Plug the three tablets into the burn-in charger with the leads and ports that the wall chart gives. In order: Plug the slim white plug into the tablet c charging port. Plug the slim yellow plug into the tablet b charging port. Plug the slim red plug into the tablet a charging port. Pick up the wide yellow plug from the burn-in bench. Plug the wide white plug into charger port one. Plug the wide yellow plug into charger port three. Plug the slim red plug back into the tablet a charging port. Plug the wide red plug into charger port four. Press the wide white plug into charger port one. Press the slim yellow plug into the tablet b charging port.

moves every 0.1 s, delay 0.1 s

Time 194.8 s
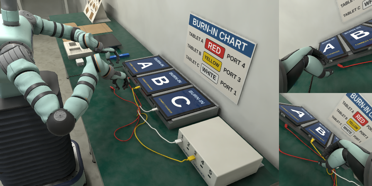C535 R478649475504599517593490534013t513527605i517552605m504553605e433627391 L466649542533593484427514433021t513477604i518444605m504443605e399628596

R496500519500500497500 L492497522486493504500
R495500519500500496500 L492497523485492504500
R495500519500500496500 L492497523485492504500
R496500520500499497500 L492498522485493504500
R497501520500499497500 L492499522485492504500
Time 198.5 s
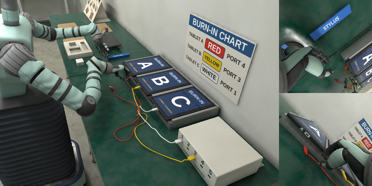C535 R480666526539591516584458535014t513526605i517553605m504553605e442647437 L449659592557507418503400493021t513477604i518444605m504443605e351637618

hold
hold
R503506500
R506513501
R507513501
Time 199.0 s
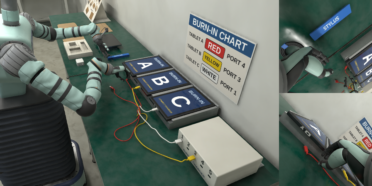C535 R481669526539591516584458535014t513526605i517553605m504553605e442647437 L449659592557507418503400493021t513477604i518444605m504443605e351637618

R506511501
R504508500501500500500
R502505500
R501502500
hold
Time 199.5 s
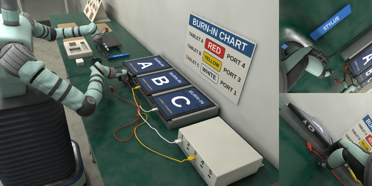C535 R484674527539591516584458535014t513526605i517553605m504553605e442648437 L449659592557507418503400493021t513477604i518444605m504443605e351637618

hold
Rt500503500i500498500m500497500
Rt500506500i500495500m500495500
Rm500495500
Rt500505500i500495500m500495500
Rt500505500i500495500m500495500
Rt500505500i500495500m500494500
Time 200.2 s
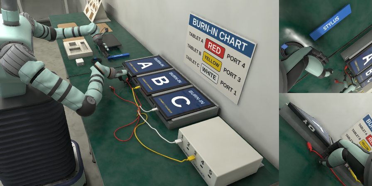C535 R484674527539591516584458535003t513532605i517548605m504548606e442648438 L450659592557507418503400493021t513477604i518444605m504443605e351637618

Rt500506500i500494500m500494500
Rt500507499i500494499m500493499
Rt500505499i500493498
Rt501509497i500495498m500496497
Rt501516495i499492497m500494497
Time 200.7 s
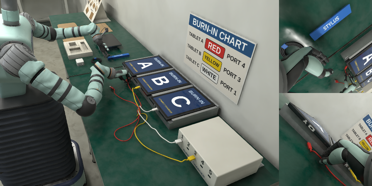C535 R484674527539591516584458535000t512532606i518543606m503543607e442648438 L449659592557507418503400493021t513477604i518444605m504443605e351637618

Rt502522492i498489495m501492495
Rt502523492i498488495
hold
Rt503520492
hold
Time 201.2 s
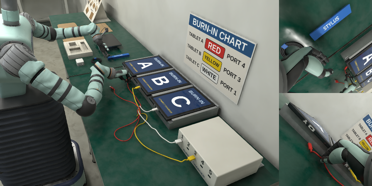C535 R484674527539591516584458535000t511536605i514544606m504542606e442648438 L449659592557507418503400493021t513477604i518444605m504443605e351637618

R499498498
R497496498
R495494499e502498501
R494491499
R492490500
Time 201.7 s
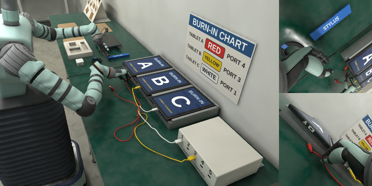C535 R483673527539591516584458535000t511536605i514544606m504542606e442648437 L449659592557507418503400493021t513477604i518444605m504443605e351637618

R490490502
R488490505
R487490508
R486491510
R486492510
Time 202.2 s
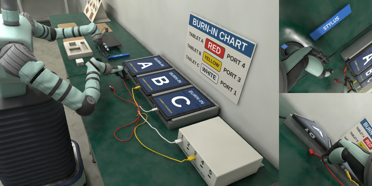C535 R477669530539591516584458535000t511536605i514544606m504542606e441649440 L449659592557507418503400493021t513477604i518444605m504443605e351637618

R487494510e497502514
R488495510
R491496508
R495497504
hold
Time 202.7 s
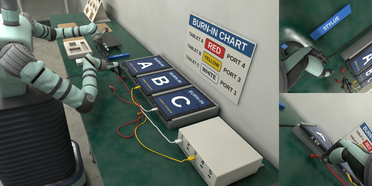C535 R471666535539591516584458535000t511536605i514544606m504542606e438651448 L449659592557507418503400493021t513477604i518444605m504443605e351637618

hold
hold
R498498501
R497498504
R496497506 L499498499
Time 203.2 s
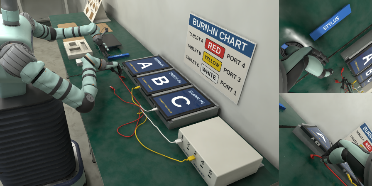C535 R470666536539591516584458535000t511536605i514544606m504542606e438652449 L450659592557507418503400493021t513477604i518444605m504443605e351637618

R495496506
R494496507
R494497507
R495497506e500498508
R496497504
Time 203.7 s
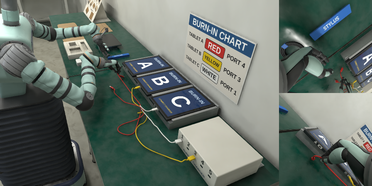C535 R468665540539591516584458535000t511536605i514544606m504542606e437652453 L449659592557507418503400493021t513477604i518444605m504443605e351637618

R497498502
hold
hold
hold
R498498501
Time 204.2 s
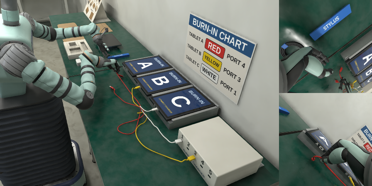C535 R467665542539591516584458535000t511536605i514544606m504542606e437652454 L449659592557507418503400493021t513477604i518444605m504443605e351637618

R497497503
R495497505
R494497506
R495498506
R495498506
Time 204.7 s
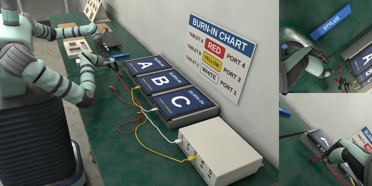C535 R465664544539591516584458535000t511536605i514544606m504542606e435652458 L449659592557507418503400493021t513477604i518444605m504443605e351637618

R496497505
R497497504
R497497502
hold
hold
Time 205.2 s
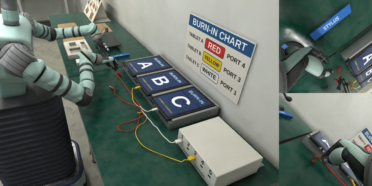C535 R464664547539591516584458535000t511536605i514544606m504542606e434652460 L449659592557507418503400493021t513477604i518444605m504443605e351637618

hold
hold
R500496498499500502500 L500498495499500502500t500503500i500498500m500498500
R500494498498500504500e503496503 L501499491498500504500
R500492499498500505500 L502499488497500505500t500502500
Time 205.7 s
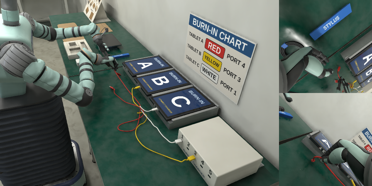C535 R464663547538591516584459535000t511536605i514544606m504542606e434652460 L450659591557507418504400494022t513478604i518444605m504443605e351637618

R500491499498500506500 L503499485496501506500
R500490499497500507500 L504499483496501507500
R500489498497500508500 L505499482496500508500
R499488498496500509500 L504499481496500508500
R499487498496500509500e503493512 L504499480495500508500
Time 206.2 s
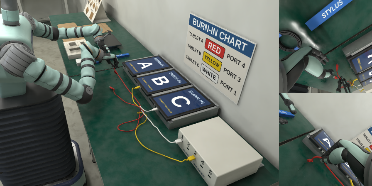C535 R464660546526596511589472537000t511536605i514544606m504542606e434651464 L452660583555508417516401501025t513480604i518442605m503442605e357636618

R499488498496500509500e508488509 L504499479495501509500
R498489497496501509500e509487508 L504499479495501509500
R498489497496501509500e509487507 L504499480495500509500
R498489497497500509500e509488507 L504499482495500508500
R498490497497500508500e507490506 L503499484496501507500
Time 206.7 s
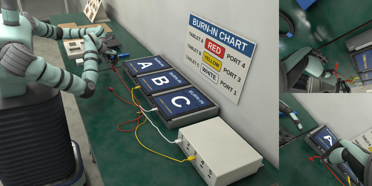C535 R463654545508600503592491538000t511536605i514544606m504542606e437646469 L454660572553509416533406510025t513480604i518442605m503441605e365635616

R498492497497500507500e505491506 L502499486497501507500
R498493497497500506500e504492504 L502499488497500506500
R498494497498500504500 L502499490498500504500
Re503496500 L501498494499500502500
R499498499500500501500
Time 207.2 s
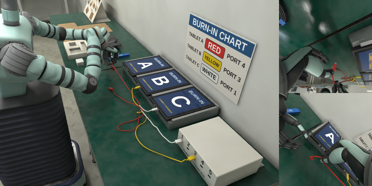C535 R462651544496600498592504538000t511536605i514544606m504542606e439642471 L455661566551510415544412516025t513480604i518442605m503441605e370635614

hold
L499499499
hold
hold
L499498498
